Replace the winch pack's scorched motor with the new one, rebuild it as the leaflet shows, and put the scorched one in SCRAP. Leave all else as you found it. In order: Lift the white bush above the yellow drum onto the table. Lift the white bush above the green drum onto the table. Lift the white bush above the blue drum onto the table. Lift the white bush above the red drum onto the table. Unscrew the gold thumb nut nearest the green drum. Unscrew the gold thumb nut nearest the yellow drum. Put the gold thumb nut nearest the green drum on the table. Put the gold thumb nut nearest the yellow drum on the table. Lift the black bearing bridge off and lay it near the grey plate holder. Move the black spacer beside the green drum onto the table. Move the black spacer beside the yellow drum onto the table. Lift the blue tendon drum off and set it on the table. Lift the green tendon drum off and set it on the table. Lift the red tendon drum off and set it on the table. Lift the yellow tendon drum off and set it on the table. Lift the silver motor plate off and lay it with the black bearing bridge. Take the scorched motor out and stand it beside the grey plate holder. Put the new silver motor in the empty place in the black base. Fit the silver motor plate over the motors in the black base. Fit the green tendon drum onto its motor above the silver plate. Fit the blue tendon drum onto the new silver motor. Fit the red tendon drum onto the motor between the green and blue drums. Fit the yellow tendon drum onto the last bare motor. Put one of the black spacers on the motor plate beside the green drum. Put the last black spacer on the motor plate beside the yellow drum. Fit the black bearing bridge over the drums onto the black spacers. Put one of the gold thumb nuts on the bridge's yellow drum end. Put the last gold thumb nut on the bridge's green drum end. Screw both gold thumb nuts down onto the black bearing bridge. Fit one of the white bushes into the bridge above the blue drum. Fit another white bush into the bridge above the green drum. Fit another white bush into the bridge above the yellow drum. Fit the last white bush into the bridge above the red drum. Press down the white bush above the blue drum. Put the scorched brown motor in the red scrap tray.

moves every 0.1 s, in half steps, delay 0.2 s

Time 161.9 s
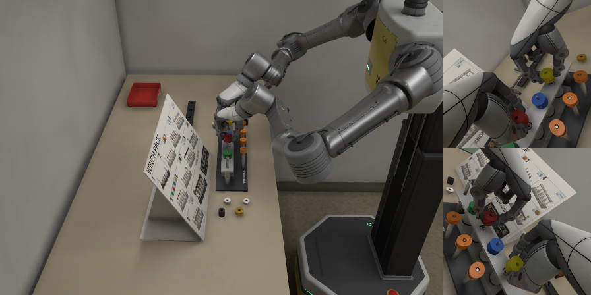C537 R502719590493600502413495452019t515531634i525566635m507567635r489547561e570684678 L502718562496600503585505448018t515469634i526437636m506433635r489454560e550664462

Rt498509497 Lt496487497
Rt498509497 Lt496487497m500505498
Rt498509498 Lt496487497
Rt498509498 L502502499t496487497
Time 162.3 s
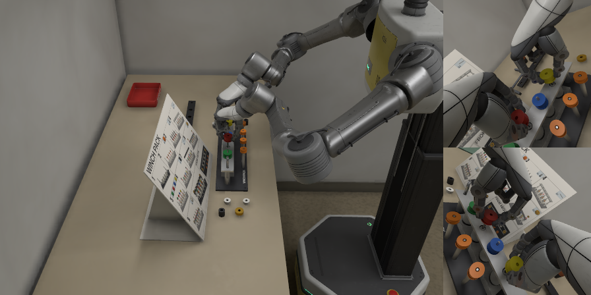C537 R502719590493600502413495452019t515531634i525566635m507567635r489547561e570684678 L502717562496600503585505448018t515470634i526437636m506434634r489454560e550663462

Rt498509498 L502510499t496487497
Rt498509498 L502510499t496487497
Rt498509498 L502504501t496487496
Rt498509498 Lt496487496
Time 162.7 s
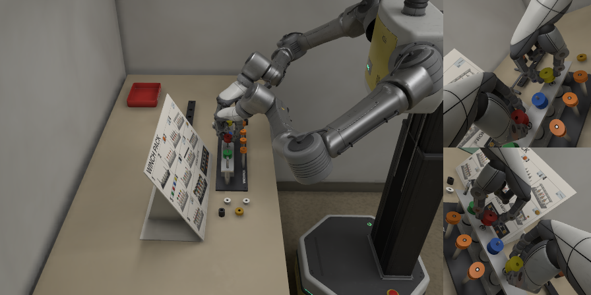C537 R502719590493600502413495452019t515531634i525566635m507567635r489547561e570684678 L502718562496600502585505448018t515470634i526437636m506433635r489454560e551664462

Rt498509498 Lt496487496
Rt498509498 Lt496488497
R502504499t498509498 L502504499t495488497
R502516499t498509498 L502516499t495488497
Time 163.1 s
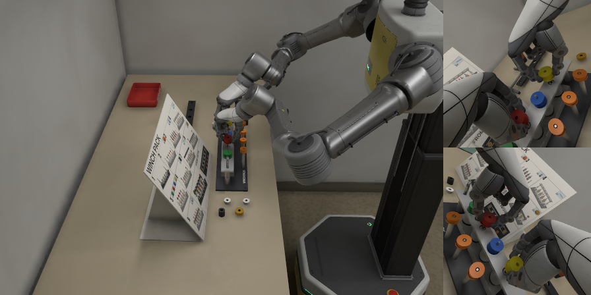C537 R502719590493600502413495452019t515531634i525566635m507567635r489547561e570684678 L502719563496600502585505448018t515469634i526437636m506433635r489454560e551665462

R502524499t498509497 L502524499t495487497e503510503
R502524499t498509497 L502524499t495487497e503510503
R502518499t499505499i500499500m500496499 L502518499t497494498i500503499m500503499
Rt500500501i500499500m500500501 L504510499t500500499i500501500m500501500
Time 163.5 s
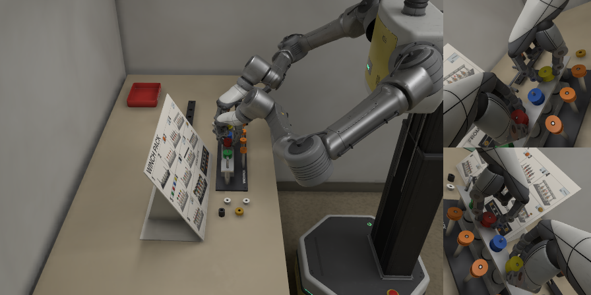C537 R502723590493600502413495452019t515531634i525566635m507567635r489547561e571686677 L501723562496600502585505448018t515470634i526437636m506433635r489454560e551666463

R502502499t500499500i500501500m500501500 Lt500501500i500499500m500499500
Rt500499500
Rt500499500i500502500m500501499 Lt500501500i500499500m500499500
Rt500498500i500502500m500501500 Li500498500m500499500
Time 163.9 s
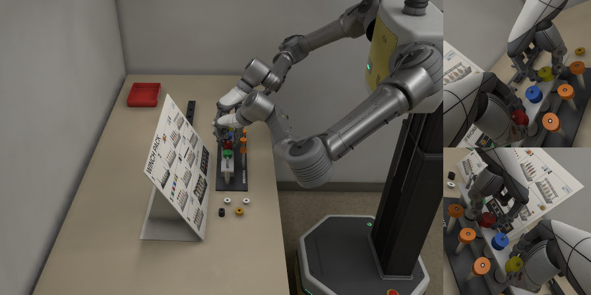C537 R502725589493600502413495452021t515530634i526567635m507569636r489547561e572687677 L502725563496600503585505448021t515471634i526436636m506432635r489454560e552668463

Rt499494500i500506500m500506500 Lt499505500i500494500m500495500r500500501
R502502501t498490500i500510500m500509500r500498505 Lt498509500i500486499m500491500r500502505
Rt498490500r500499506 Lt498511500i500482499r500503507
Rt499492500i500507500r500499506 Lt498510500i499488499m500495500r500503507
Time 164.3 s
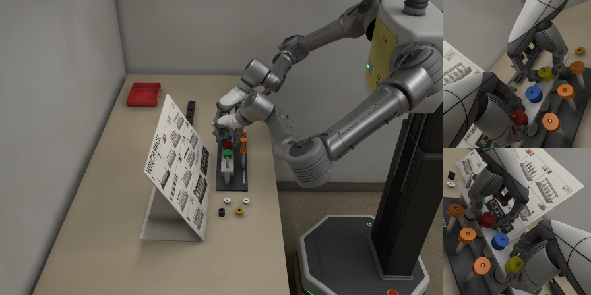C537 R502725589493600502413495452028t515527634i526571635m507572636r489547561e572687677 L502725563496600503585505448026t515472634i526433635m506429635r489454560e552668463

Rt500499500r500499506 Lt500502500i500497500r500501506
R502492499t501503500i500503500 L502490499t501497500i500503501r500500504
R502482499r500499503 L502478499t501494500
R502470499i500500501 L502456499i500500501m500503500r500500502
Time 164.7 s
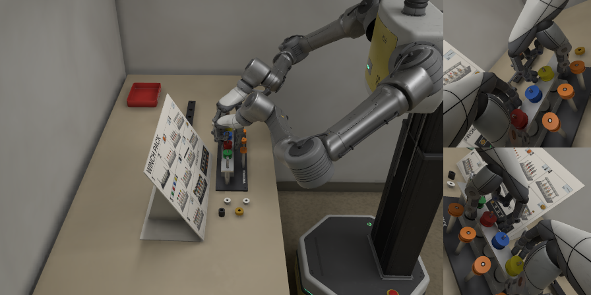C537 R502725590493600502413495452043t513519634i526578635m507578635r489544569e572687677 L502725562496600502585505448045t513482634i525419635m507422635r489457569e552668463

R502456499i500499500 L502432499t501495500i500503500m500504500
R507448509t500503500i500498500m500496500r500500501e483468515 L499436475i500506500
R516446527499500498500t501504500i500494500m500495500 L496460435499500498500t501496500e516454448
R525460545t501504500i500495500 L496482405t500501500i500501500m501500500e534456430
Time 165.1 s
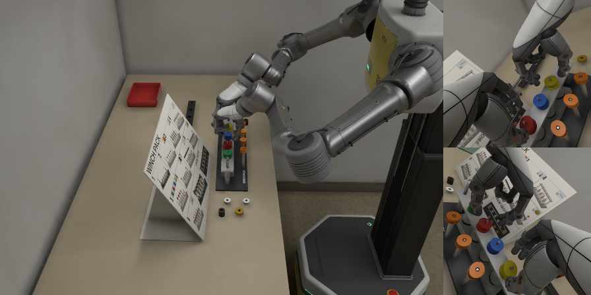C537 R502718590493600502413494452040t514523634i526579635m507578635r489544571e570685678 L501714562496600503585505448036t514476634i526422636m507425635r489457571e550663462

R533480564499500496500t499500500i500500499m500499500 L495492395499500498500t500496499i500502499m500503499r500500499e545460425
R538494576498500494500t500505499i500499499m500497499r500500499 L495498393499500496500t500500501i500501500m500501501r500499500e549462430
R539500580t500500501i500499500m500499500r500499500 L493500394t500500501i500501500m500499500r500499500e549462438
R539506578501500496500t499500500i500501501 L493504396498500499500t500496500i500503500m500501500r500500499e549462445
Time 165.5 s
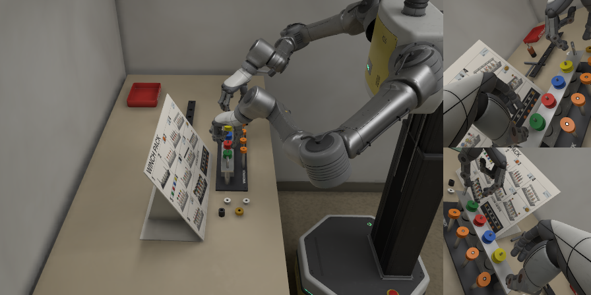C537 R508711601495600501413496452032t515526634i526575635m507574635r489544571e574678688 L500711541497600502585504448030t515473633i526427635m507427635r489457571e557653447

R538516574500500494500t500505499i500499500m500498499r500500499 L493514396498500499500t500499500i500499500m500499500r500501500
R531536564498500494500t500501500i500499500m500501500r500501500 L494532404t500499500i500499500
R524560547m500501500 L494556414499498498500r500500501
R519574536r500500501 L495572424
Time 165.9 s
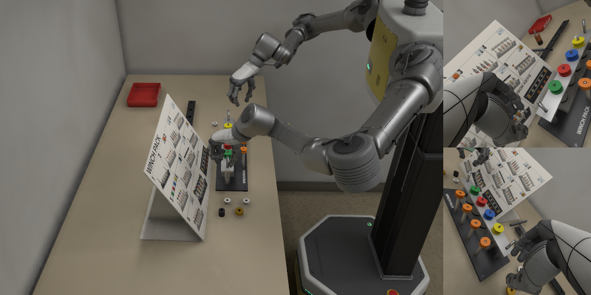C537 R516714618498600501412498452027t515529634i526574635m507572635r489543571e588672702 L498713519498600501585502448028t515471634i526428635m507427635r489457571e569645434

R515580531499500498500 L494578429498500499500
R513570525 L497572437
R511552518 L498556449
R510532512 L501536466
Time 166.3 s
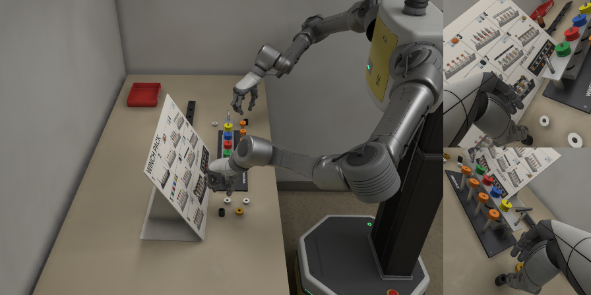C537 R520730626500600500413500451029t515528634i526573635m507573635r489544572e599675706 L497729502500600500586500448029t515472634i526427635m507426635r489457572e577648429

R505514505 L502514487
R502502501
hold
hold
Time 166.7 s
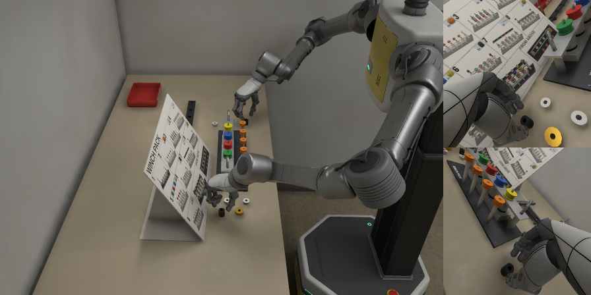C537 R521736627499600500413499452029t515528634i526573635m507573635r489544572e603678705 L496736496500600500585500448029t515472634i526427635m507426635r489457572e579651428

hold
R502512499 L502512499
R502524499t500502500i500499500m500499500 L500526500t500497500i500502500m500502500
R502530499t501506500i500496500m500495500 L501532502499500498500t501494500i500505500m500505500
R500526500 L501528504
